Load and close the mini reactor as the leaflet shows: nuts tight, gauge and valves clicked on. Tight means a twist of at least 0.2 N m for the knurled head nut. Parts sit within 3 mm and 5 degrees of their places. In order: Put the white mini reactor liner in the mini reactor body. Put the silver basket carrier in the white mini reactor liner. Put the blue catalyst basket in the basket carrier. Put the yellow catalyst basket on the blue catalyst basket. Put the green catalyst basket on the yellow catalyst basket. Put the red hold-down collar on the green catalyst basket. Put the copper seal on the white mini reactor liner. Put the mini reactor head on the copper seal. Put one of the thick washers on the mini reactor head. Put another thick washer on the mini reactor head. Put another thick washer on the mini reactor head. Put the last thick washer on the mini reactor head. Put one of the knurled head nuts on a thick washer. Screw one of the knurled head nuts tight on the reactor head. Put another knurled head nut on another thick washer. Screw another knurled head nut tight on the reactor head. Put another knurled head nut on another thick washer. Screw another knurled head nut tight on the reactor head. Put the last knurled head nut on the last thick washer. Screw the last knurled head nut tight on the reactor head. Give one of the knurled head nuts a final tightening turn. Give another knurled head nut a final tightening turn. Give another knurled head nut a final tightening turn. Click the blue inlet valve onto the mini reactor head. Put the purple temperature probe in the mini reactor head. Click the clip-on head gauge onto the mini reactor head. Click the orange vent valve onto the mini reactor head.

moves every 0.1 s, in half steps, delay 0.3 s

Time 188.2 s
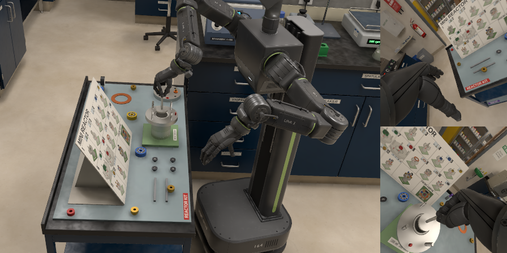C536 R490737630500600501400500495000t513533604i520541605m505546605r492534550l482534546e511657700 L539725524500600500595500530081t513510603i518411604m503410605r489410602l476412586e629705550

R500500502498500500500
hold
hold
R501496504
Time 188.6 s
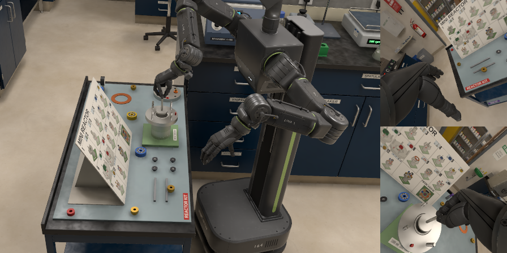C536 R491738630500600501400500495000t513533604i520541605m505546605r492534550l482534546e511658699 L539725524500600500595500530081t513510603i518411604m503410605r489410602l476412586e629705550

R503498505
R503504505
R503512505
R501518504
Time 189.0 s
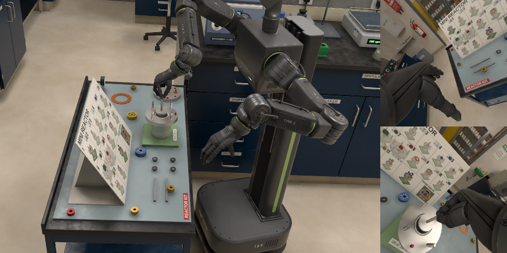C536 R490738630500600500400500495000t513533604i520541605m505546605r492534550l482534546e510658699 L539725524500600500595500530081t513510603i518411604m503410605r489410602l476412586e629705550

R501520504
R502522502
R502526502
R502536502t500505499l500500499
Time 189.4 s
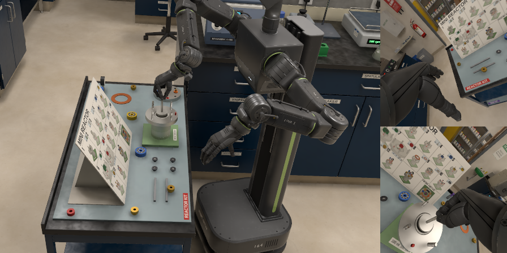C536 R491740630500600500400500495000t513533604i520541605m505546605r492534550l482534546e510659699 L539725524500600500595500530081t513510603i518411604m503410605r489410602l476412586e629705550

R502548502
R502558502
R502564502
R502564502e480556487
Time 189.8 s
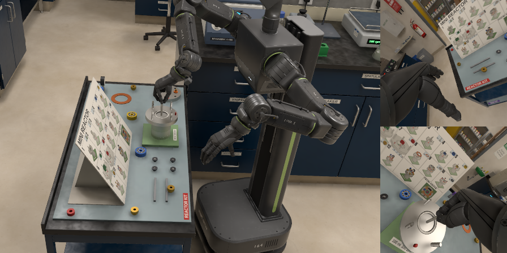C536 R491745630500600500400500495000t513533604i520541605m505546605r492534550l482534546e509662698 L539725524500600500595500530081t513510603i518411604m503410605r489410602l476412586e629705550

R502560502
R501550504
R501538504t500504499
R502522502t500501499m500499499
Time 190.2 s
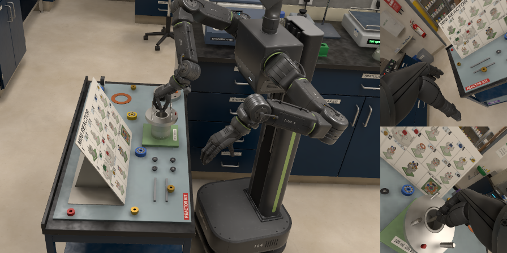C536 R491755630500600500400500495000t513533605i520541605m505546605r492534550l482534545e507668695 L539725524500600500595500530081t513510603i518411604m503410605r489410602l476412586e629705550

R502510502t500499500m500501500
Rt500499500
Rt500499500i500503501m500504501
Rt500498500i500504501m500505501
